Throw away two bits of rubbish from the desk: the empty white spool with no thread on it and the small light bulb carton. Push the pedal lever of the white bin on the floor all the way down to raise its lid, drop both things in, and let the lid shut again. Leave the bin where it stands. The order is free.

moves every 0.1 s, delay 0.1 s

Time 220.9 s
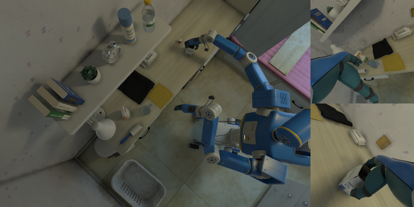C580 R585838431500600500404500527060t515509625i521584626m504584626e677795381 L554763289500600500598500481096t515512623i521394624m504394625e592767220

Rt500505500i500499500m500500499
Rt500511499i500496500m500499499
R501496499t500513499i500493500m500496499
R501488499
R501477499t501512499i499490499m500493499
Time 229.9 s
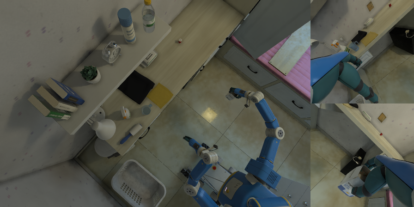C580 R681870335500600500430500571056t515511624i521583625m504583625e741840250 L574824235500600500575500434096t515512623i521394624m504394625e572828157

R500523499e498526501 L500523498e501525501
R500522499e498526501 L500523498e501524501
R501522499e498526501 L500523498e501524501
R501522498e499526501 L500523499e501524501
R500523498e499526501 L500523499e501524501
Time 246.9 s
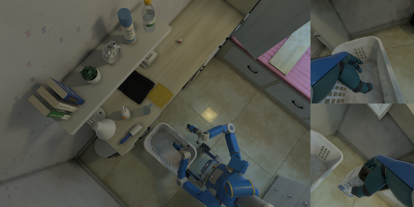C580 R593937256499600502429498570056t515511625i521583625m504583625e683927259 L572986219525593526595482473057t515486625i521398626m504428625e576974125

R458494458503498501500 L505502496503493497500t500497500m500505500
R457495457504498501500 L506501496503494497500t500497500m500505500
R458496457505498501500e454489481 L506501496503494496500t500497500m500505500
R459496456505498502500 L506501497503493496500t500497500m500505500
R459497455506498502500 L506501497503493496500t500497500m500505500
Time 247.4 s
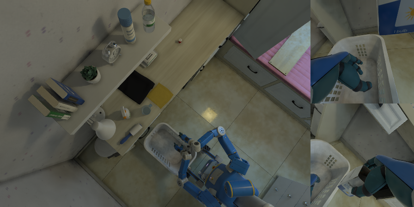C580 R572936236498600509427492568056t515511625i521583625m504583625e659923251 L575987218528590534596477483050t515482625i521398626m504436625e579978124

R460499455506498502500 L507501498503493497500t500497500m500505500
R461501454507498503500 L507502498503493497500t500497500m500505500
R462502454508497503500 L508501498503493497500t500497500m500505500
R463503452508497503500 L508501498502493496500t500496500m500505500
R463504452508497503500e466492461 L507501498502493496500t500496500m500505500
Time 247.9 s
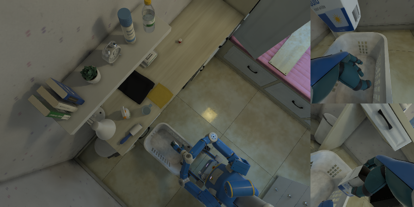C580 R552937214494598521425482563056t515511625i521583625m504583625e639920235 L578988217528587541596472493042t515477625i521398626m504443626e583982123

R464505452509497503500e469489459 L508501499503494497500t500496500m500505500e504503498
R467505455509497503500e473481460 L508501499503494497500t500496500m500505500e501502497
R479504470e484485474 Lt500496500e499503498
R492499488 Lt500496500
L501499500500500500500t500496500
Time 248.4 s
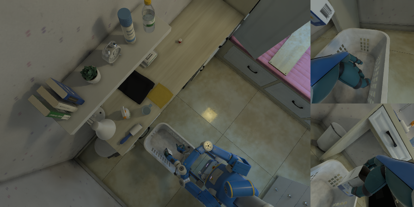C580 R539939197490595531424473559056t515511625i521583625m504583625e628913220 L580989217528584547595468500033t515472625i521398626m505449626e584983122

R501498501500499501500 L501499500t500496500
Lt500496500
Lt500496500
Lt499496500
Lt499496500
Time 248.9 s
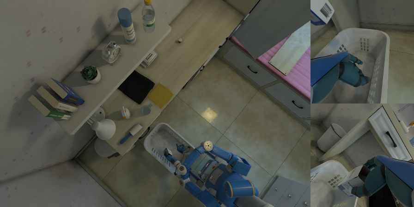C580 R539939197489595531423473558056t515511625i521583625m504583625e628914220 L581989217528584547595468500027t516466625i521398626m505449626e585983122

R500499501 Lt500496500
R500499502 Lt500496500
Lt500496500
Lt500496500
Lt500497499m500501499
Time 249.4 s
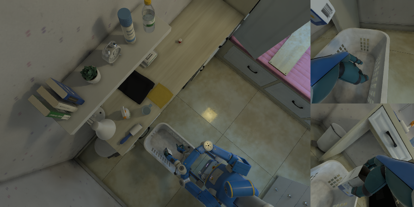C580 R539940198489595531423473558056t515511625i521583625m504583625e629914220 L581989217528584546595468500021t515460625i521398626m505449626e585983122

Lt501487495i500508502m500504498
Lt500498500i500503500m499500500
Li500501499
Li500496498m500499500
hold
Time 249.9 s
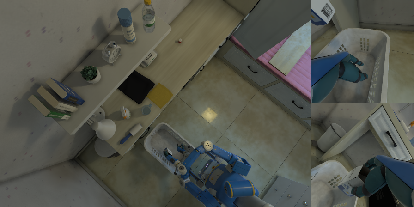C580 R539940198489595531423473558056t515511625i521583625m504583625e629914220 L581989217528584547595468500014t516457624i521405627m504450625e585983122

hold
Li500494498
Lt501487494i500501500m500505497
Lt503474486i500512502m501510495
Lt505466479i500521502m501513493
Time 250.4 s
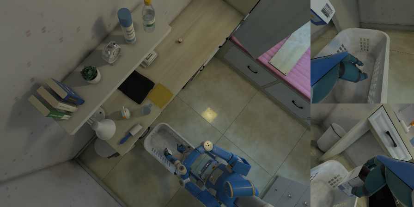C580 R539940198489595531423473558056t515511625i521583625m504583625e629914220 L581989217528584547595468500001t517447620i520410628m504452623e585983122

Lt503476484
Lt501490493m500505497
Lt500496497i499508499
Lt496526513i500480496m499489506
Lt496526513i500482496
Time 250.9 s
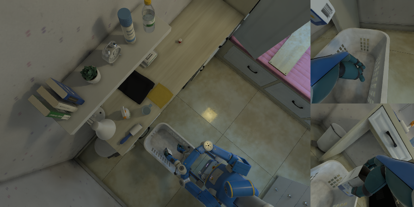C580 R539940198489595531423473558056t515511625i521583625m504583625e629914220 L581989217528584546595468500000t519433613i520420629m505460620e585983122

Li501484497
Li501498498
Li500503500
Li500504500m500498501
Li500505500
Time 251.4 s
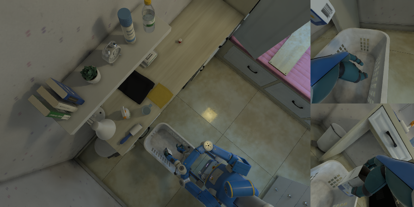C580 R539940198489595531423473558056t515511625i521583625m504583625e629914220 L581989217528584546595468500011t516455624i521407626m504451624e585983122

hold
Li500504500
Li500504500
Li500505500
Li500504500
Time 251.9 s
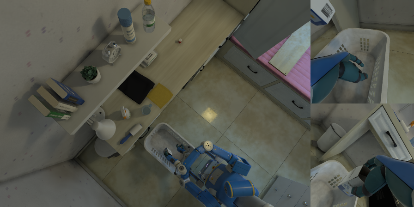C580 R539940198489595531423473558056t515511625i521583625m504583625e629914220 L581989217528584546595468500009t516456624i521414626m504450625e585983122

Lt499502500i500505500
Li500505500
Li500505500
Li500505500
Lt499502500i500505500
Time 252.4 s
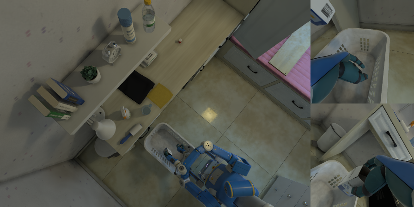C580 R539940198489595531423473558056t515511625i521583625m504583625e629914220 L581989217528584546595468500007t516458624i521421626m504450625e585983122

Li500505500
Li500505500
Lt500502501i500505500
Li500506500
Rt502514498m500496500 Lt500502500i500506500
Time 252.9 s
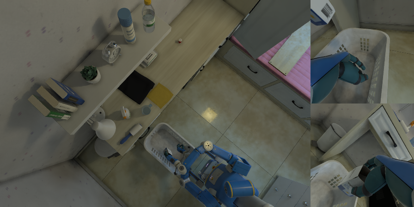C580 R539940198489595531423473558056t515511625i521583625m504583625e629914220 L581989217528584546595468500006t515460625i521429626m504450625e585983122

Li500506500
Li500506500 B500501500
Li500506500 B500505500
Lt500501500i500506500 B500512499
Li500506500 B500520498
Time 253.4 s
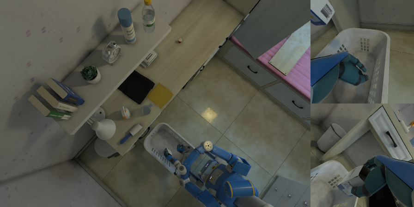C580 R538939197489595531423473558056t516512624i521583625m504583626e627914219 L579989216528584546595468500003t515462624i521438626m504450625e583983121

Li500506499 B500528498
Rt500513499m500495500 Lt500501500i500506499 B500535497
Li500506500 B500542497
B501549496
Li500504500 B501555496
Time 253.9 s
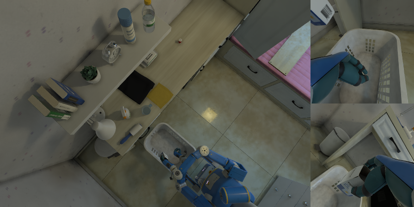C580 R526939184490595531424473559056t516512624i521583625m504583626e616914205 L568989202529584546595468499000t515463624i521446626m504450625e570983107

Lt501488496i499507497m500504498 B501560495
Lt503474489i499515492m501508496 B500564495
Lt505464480i498522487m501512493 B500568495
Li498521488 B500571495
Lt505470483i496520489 B501574494
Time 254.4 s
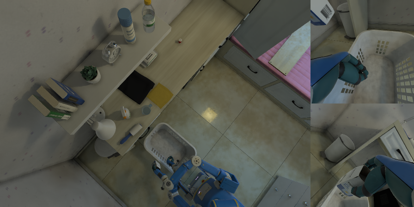C580 R505939161490595531425473560056t516512624i521583625m504583626e595914181 L547989179530584546595468497000t514454621i522450624m504453623e548983084

B501575494
Rt499513499m500495499 Li498522488 B501575494
B501575494
Lt506472483 B501574494
B500573495
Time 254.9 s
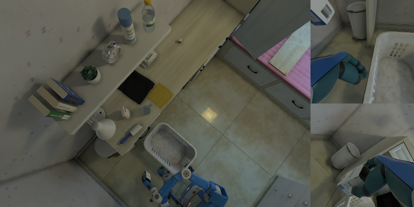C580 R480940136491595531426473562056t515511624i521583625m504583626e570914154 L522989153531584545595468495000t514453621i521449625m504453623e521983058

B500570495
B500566495
B501561495
B501557496
B500551496
